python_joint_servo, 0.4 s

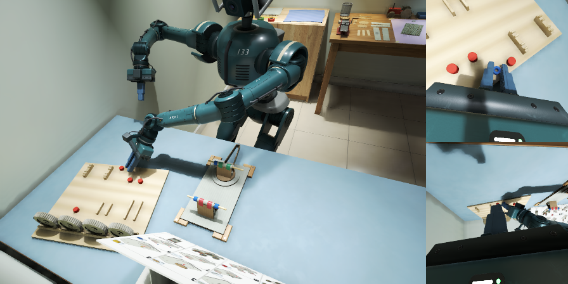R joints 104 85 -97 129 90 -53 7, 434 -257 155, 52 41 -75, -62 79 0, 0. L joints 90 -1 -112 64 54 -50 -104, 651 -67 29, 69 -14 -71, -20 -98 0, 14. Torso joints 322. Base. Camera 805 630 712, -47 -55 -69, -71 70 -9
right.servo_j([1.813, 1.479, -1.694, 2.248, 1.573, -0.932, 0.129])
right.gripper.move(0.000)
left.servo_j([1.577, -0.015, -1.950, 1.115, 0.935, -0.867, -1.812])
left.gripper.move(0.014)
torso.move(0.322)
base.move(0.000, 0.000, 0.000)

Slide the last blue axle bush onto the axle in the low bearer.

right.gripper.move(0.001)
left.servo_j([1.664, 0.110, -1.880, 1.293, 1.013, -0.957, -1.770])
left.gripper.move(0.008)
base.move(0.000, 0.000, 0.001)
